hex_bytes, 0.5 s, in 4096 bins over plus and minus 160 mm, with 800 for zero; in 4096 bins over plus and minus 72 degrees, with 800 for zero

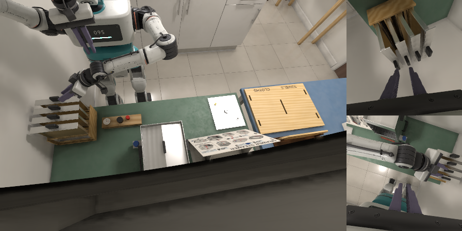R -305 555 521, 6 100 -7, -95 3 -32, 12. L -471 727 389, -80 58 -17, 4 -24 -97, 31. Base. Camera 1056, 7 92 39, 100 -8 0

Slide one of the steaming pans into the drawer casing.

800800800800800800E7D73C6CF81F82F77467BC2B800800800
